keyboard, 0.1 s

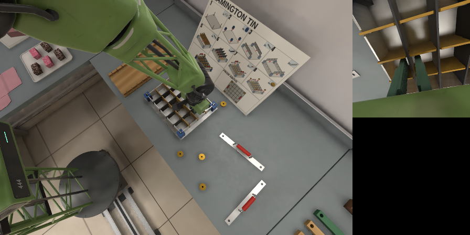R 29 676 256, 0 100 0, -65 0 76, 17. Base. Camera 1556, -7 95 31, 100 7 0

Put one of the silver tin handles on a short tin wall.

> r2
